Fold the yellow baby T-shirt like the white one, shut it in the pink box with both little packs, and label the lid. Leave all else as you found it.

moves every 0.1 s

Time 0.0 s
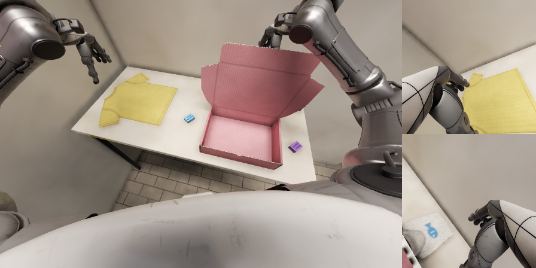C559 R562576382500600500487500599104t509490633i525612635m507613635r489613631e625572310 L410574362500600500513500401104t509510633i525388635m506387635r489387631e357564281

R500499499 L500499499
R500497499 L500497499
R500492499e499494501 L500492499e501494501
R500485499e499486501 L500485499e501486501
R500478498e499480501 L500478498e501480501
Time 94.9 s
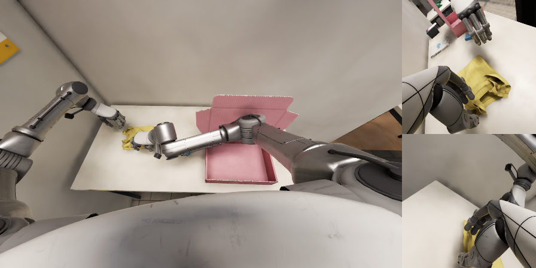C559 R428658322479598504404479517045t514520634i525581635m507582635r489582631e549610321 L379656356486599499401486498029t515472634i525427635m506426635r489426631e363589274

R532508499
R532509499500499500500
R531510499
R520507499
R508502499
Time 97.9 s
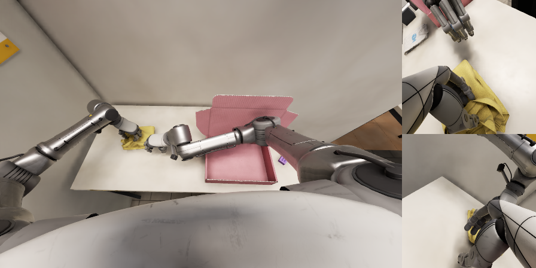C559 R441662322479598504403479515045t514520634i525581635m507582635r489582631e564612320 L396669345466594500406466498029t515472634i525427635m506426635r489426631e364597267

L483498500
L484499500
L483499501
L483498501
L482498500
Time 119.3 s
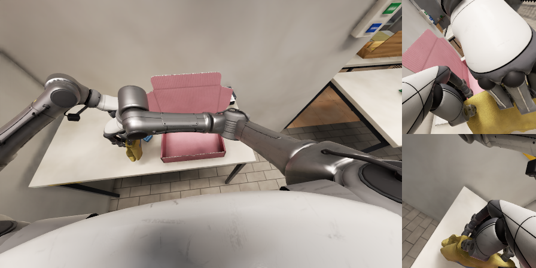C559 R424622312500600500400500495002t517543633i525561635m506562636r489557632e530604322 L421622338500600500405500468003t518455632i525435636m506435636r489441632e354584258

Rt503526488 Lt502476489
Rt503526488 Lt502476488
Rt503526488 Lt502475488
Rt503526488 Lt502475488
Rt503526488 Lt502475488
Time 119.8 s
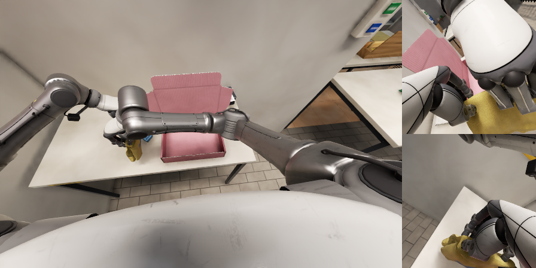C559 R424622312500600500400500495002t517543633i525561635m506562636r489557632e530604322 L421622338500600500405500468003t518455632i525435636m506435636r489441632e354584258

Rt503526488 Lt502476488
Rt503526488 Lt502476488
Rt503526488 Lt502475488
Rt503526488 Lt502476489
Rt503526488 Lt502476489i497519493
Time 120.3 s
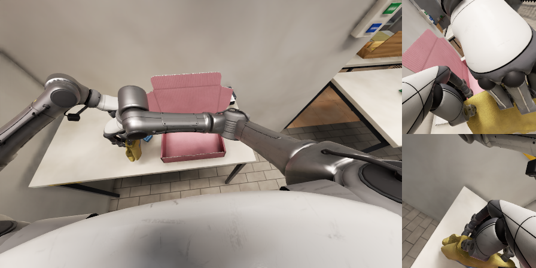C559 R424622312500600500400500495002t517543633i525561635m506562636r489557632e530604322 L421622338500600500405500468003t518454632i525435636m506435636r489441632e354584258

Rt503526488 Lt502476488
Rt503526488 Lt502475488r500501500
Rt503526488 Lt503475488
Rt503526488 Lt503475488
R504491502t503526488 L504491502t503475488
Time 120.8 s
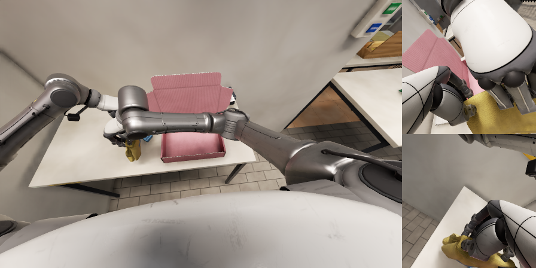C559 R424622312500600500400500495002t517543633i525561635m506562636r489557632e530604322 L421622338500600500405500468003t518455632i525435636m506435636r489442632e354584258

R508481507t503526488e504485512 L507481507t503475488
R511476510t503526488e509476520 L511476510t503475488
R513477510t503526488e510476520 L513477510t503475488
R514482508t503526488e512479517 L515482508500499500500t503475488
R515488506t503526488e516479516 L516488507t503475488
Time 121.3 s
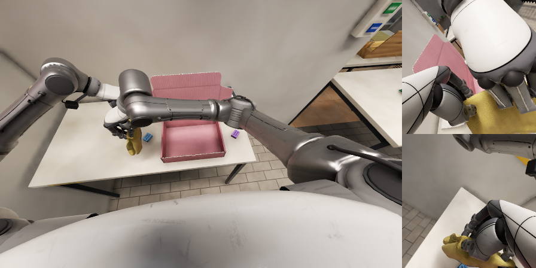C559 R429612317500600500400500495002t517543633i525561635m506562636r489557632e535594329 L425612342500600500405500468003t518455632i525435636m506435636r489442632e355581265

R517494505t503526488e518484513 L517493506t503475488
R520496505t503526488 L519496505t503475488
R523497506t503526488 L522498505t503475488
R524498506t503526488 L524498506t503475488
R526499505t503526488 L526498505t503475488
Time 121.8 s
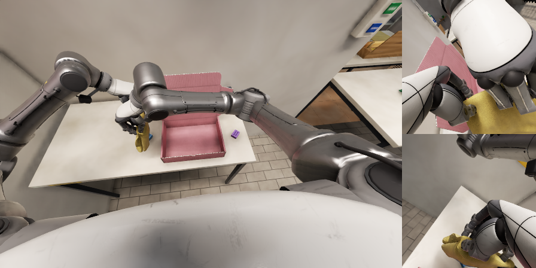C559 R439610320499600500400499495002t517543633i525561635m506562636r489557632e546591334 L435611346500600500405500467003t518455632i525435636m506435636r489442632e360583274

R527498505t503526488 L527497505t503475488
R527498504t503526488 L528498504t503475488
R527498504t503526488 L528498504t503475488
R527499504t503526488 L527498504t503475488
R527499504t503526488 L527498504t503475488
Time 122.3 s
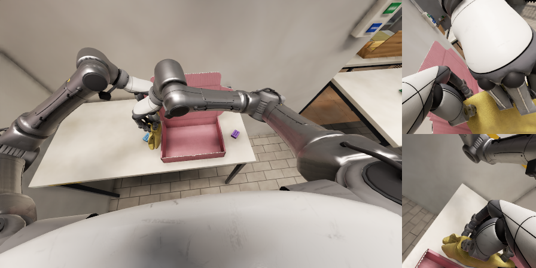C559 R451610323499600500400499495002t517543633i525561635m506562636r489557632e559592334 L447610348500600500405500467003t518455632i525435636m506435636r489442632e367586283

R527499503t503526488 L527499503t503475488
R526499502t503526488 L526499503t503475488
R525500502t503526488 L525500502t503475488
R525500503t503526488e521506493 L525499502t503475488
R526500503t503526488e521509491 L526499502t503475488
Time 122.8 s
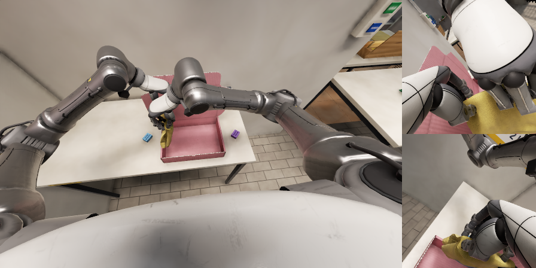C559 R464610325499600500400499495002t517543633i525561635m506562636r489557632e571593332 L460610351500600500406500467003t518455632i525435636m506435636r489442632e375588292

R526500502t503526488e522505493 L526499503t503475488
R526500502t503526488e524499495 L526500503t503475488
R526500503t503526488e525497494 L526500502t503475488
R526500502t503526488e525497493 L526500502t503475488
R525500502t503526488e524497493 L526500502t503475488
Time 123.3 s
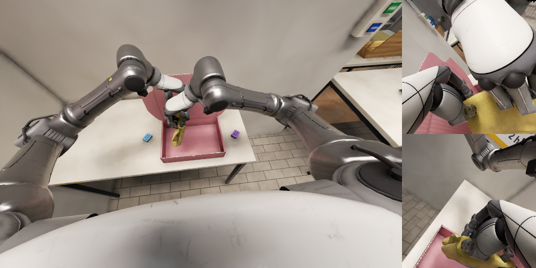C559 R477610327499600500400499495002t517543633i525561635m506562636r489557632e584594328 L474610352500600500405500467003t518455632i525435636m506435636r489442632e384590299

R525500502t503526488e524497492 L525500502t503475488
R525501502t503526488 L525500502t503475488
R524501502t503526488 L524500502t503475488
R524501502t503526488 L524501502t503475488
R524501502t503526488 L524500502t503475488
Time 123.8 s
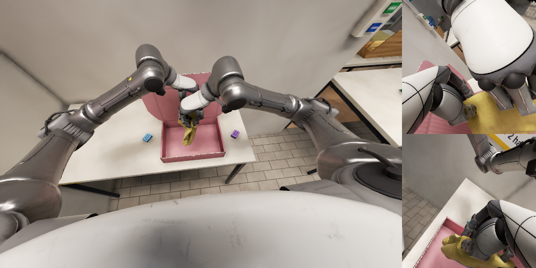C559 R491611329499600500400499495002t517543633i525561635m506562636r489557632e597592323 L488611354500600500405499467003t518455632i525435636m506435636r489442632e394592306

R523501501t503526488 L523501502t503475488
R523501502500499499500t503526488 L523502501t503475488
R524503502t503526488 L524502502t503475488
R525505502t503526488 L525504502t503475488
R526507502t503526488 L526507502t503475488
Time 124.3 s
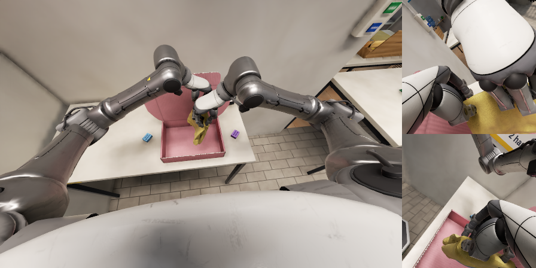C559 R504613330500600500400500494002t517543633i525561635m506562636r489557632e610589316 L500613356499600500406499467003t518455632i525435636m506435636r489442632e404592311

R525510502t503526488 L525509501t503475488
R524512502t503526488 L524511502t503475488
R521513501t503526488 L520513502t503475488
R517515501t503526488 L516515501t503475488
R511516500t503526488 L511516500t503475488
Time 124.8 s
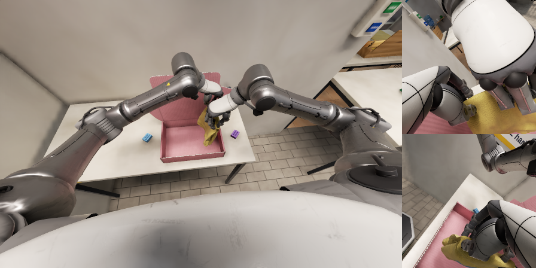C559 R515620332500600500400500494002t517543633i525561635m506562636r489557632e620588307 L512619357499600500405499467003t518455632i525435636m506435636r489442632e413595313

R506518499t503526488 L507517499t503475488
R504521499t503526488 L504520499t503475488
R502524499t503526488 L501523499t503475488
R501517499t503526488 L500519499t503475488
R500508498t503526488e498508496 Lt503475488
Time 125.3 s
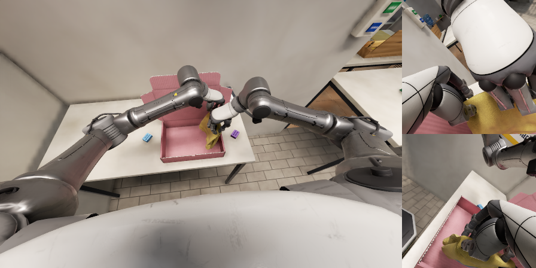C559 R518630332500600500400500494002t517543633i525561635m506562636r489557632e622592302 L515630358500600500405500467003t518455632i525435636m506435636r489442632e416600310

Rt503526488 Lt503475488
Rt503526488 Lt503475488
Rt503526488 Lt503475488
Rt503526488 Lt503475488
R498499499t503526488 L498499499t503475488
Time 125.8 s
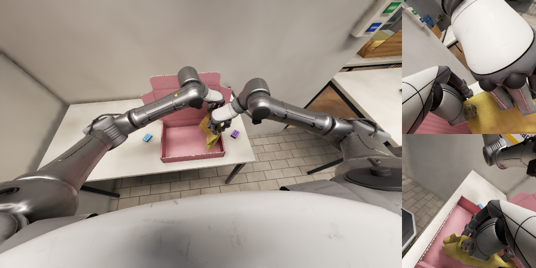C559 R518631332500600500400500494002t517543633i525561635m506562636r489557632e622593301 L515630358500600500406500467003t518455632i525435636m506435636r489442632e416601310

R497499499t503526488 L497499498t503475488
R497499499t503526488 Lt503475488
Rt503526488 Lt503475488
Rt503526488 L499499499t503475488
Rt503526488 Lt503475488
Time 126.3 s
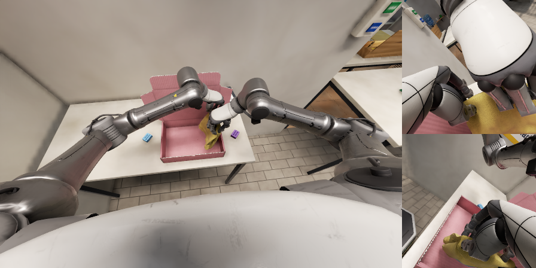C559 R517631332500600500400500494002t517543633i525561635m506562636r489557632e621594302 L514630358500600500406500467003t518455632i525435636m506435636r489442632e415601310

Rt503526488 Lt503475488
Rt503526488 Lt503475488
Rt503526488 Lt503475488
Rt503526488 Lt503475488
Rt503526488 Lt503475488
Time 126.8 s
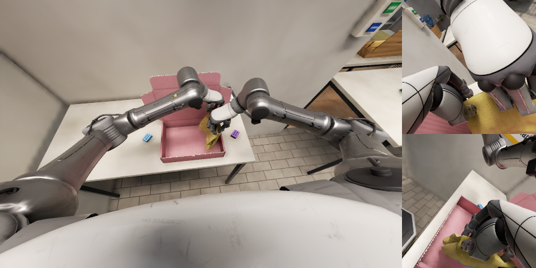C559 R517631332500600500400500494002t517543633i525561635m506562636r489557632e621594302 L514630358500600500406500467003t518455632i525435636m506435636r489442632e415601310

Rt503526488 Lt503475488
Rt503526488 Lt503475488
Rt503526488 Lt503475488
Rt503526488 Lt503475488
Rt503526488 Lt503475488
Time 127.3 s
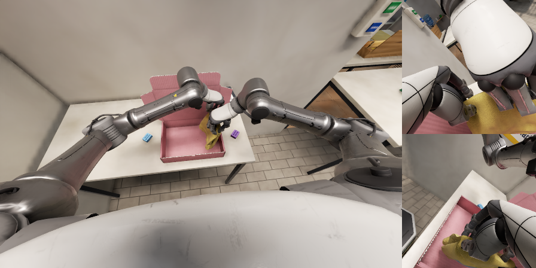C559 R517631332500600500400500494002t517543633i525561635m506562636r489557632e621594302 L514630358500600500406500467003t518455632i525435636m506435636r489442632e415601310

R498500499500500499500t503526488 L498499499500500498500t503475488
R496500498501501495500t503526488 L496500498502500494500t503475488
R494501498501501491500t503526488 L494501498503500491500t503475488
R493500498501500489500t503526488 L493501498504500490500t503475488
R493501498501500488500t503526488i497483493 L493502498504500489500t503475488
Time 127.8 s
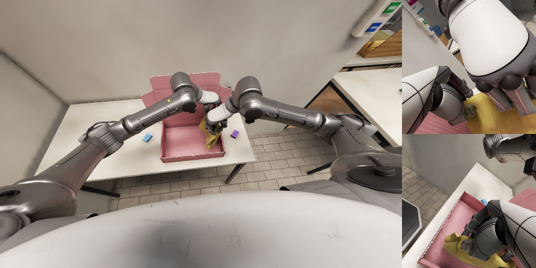C559 R516631332513599501401513495002t517543633i525561635m506562636r489557632e616594307 L513631357512599504406513467003t518454632i525435636m506435636r489442632e411605305

R494501498501500488500t503526488m500489495 L493502498504500489500t503475488
R494501498501500489500t503526488 L494502498504500490500t502475488
R494501498500500489500t503527488i498483493 L495502498504500490500t502475488m500512495
R494501498500500489500t503527488r500498499 L494502498503500489500t502475488
R493501498501500489500t503527488i498483493 L493502498503500489500t502475488e492514481
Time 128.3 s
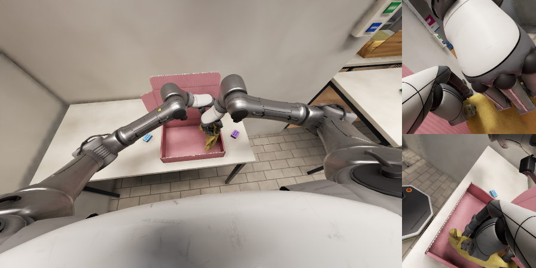C559 R514632332532595502405532495002t517542633i524561635m506561636r489557632e606593317 L511632357531595510411532469003t518454632i525435636m507435637r489442632e405613295

R493502498501500489500t503528487m499489495r500497500 L493503498504500489500t502475488
R493502498501500489500t503528487i498483493 L494503498504500489500t502476488i497520492
R494502498501500489500t503528487 L494502498504500489500t502476488
R495502498501500489500t503528487r500498499 L494502498504500490500t502476488
R495501498501500491500t503528487 L495502498503500491500t502476488
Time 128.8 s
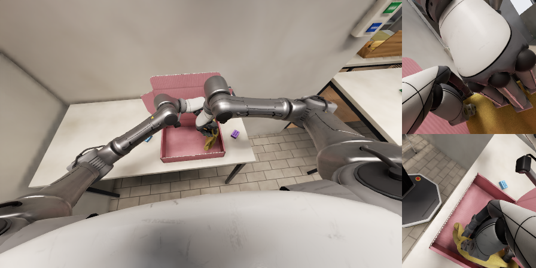C559 R512634332550586503414550496002t517542633i524560635m505560636r489555632e595591325 L509633357548586517418551472003t518453632i526435636m507434637r489442632e401619286

R497500499500500495500t503528487i498483493 Lt502476489
R499499499500500498500t503528487 Lt502476489
Rt503529487 Lt502476489
Rt503529487 L501499499t502476489
Rt503529487i497483493m501489495 Lt502476488r500501499
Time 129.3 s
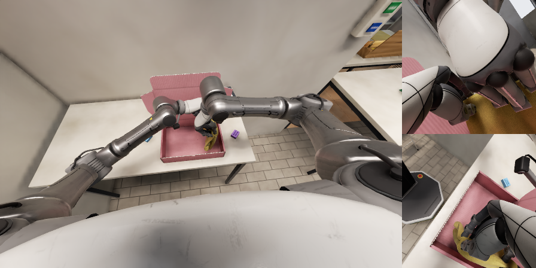C559 R512634332553585503415553496002t517542634i525560635m505560636r489555632e592591326 L508634357550585517420553472003t518453632i526435636m507434637r489442632e400619284

Rt503529487 Lt502476488
R500500498t503529487r500498499 L501499499t502476488r500501500
R501500498t503530487m499488495 Lt502476488
Rt503530486r500497499 Lt502476488
Rt503530486i496483492 Lt502476489
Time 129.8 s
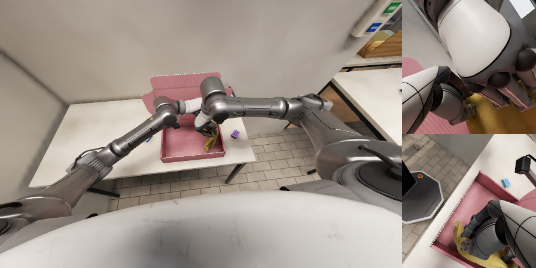C559 R512634331553585503415553495002t517542634i526559635m507560636r489555632e592591326 L509634357550585517420553472003t518453632i526434636m507434637r489443632e400619284

Rt504530486 Lt502476489
Rt504530486 Lt502476488
Rt504530486 Lt502476488
Rt504530486 Lt502476488
Rt504530486 Lt502476488
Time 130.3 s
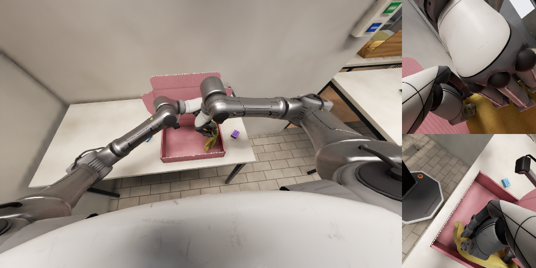C559 R512634331553585503415553495002t517542634i525559635m507560636r489555632e592591326 L509634357550585517420553472003t518453632i526434636m507434637r489443632e400619284

Rt504530486 Lt502476488
Rt504530486 Lt502476488
Rt504530486 Lt502476488
Rt504530486 Lt502476488
Rt504530486 Lt502476488
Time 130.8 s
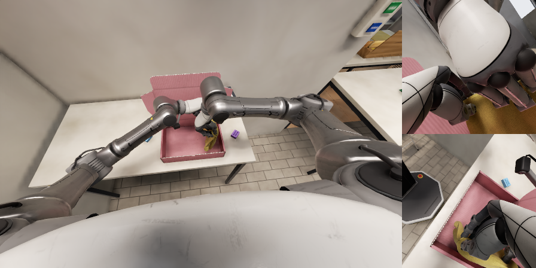C559 R512634331553585503415553495002t517542634i525559635m507560636r489555632e592591326 L509634357550585517420553472003t518453632i526434636m507434637r489443632e400619284

Rt504530486 Lt502476488
R497501499t504530486 L497502498t502476488
R491506498t504530486 L491506497t502476488
R486509498t504530486 L487509497t502476488
R485510497t504530486 L485510497t502476488
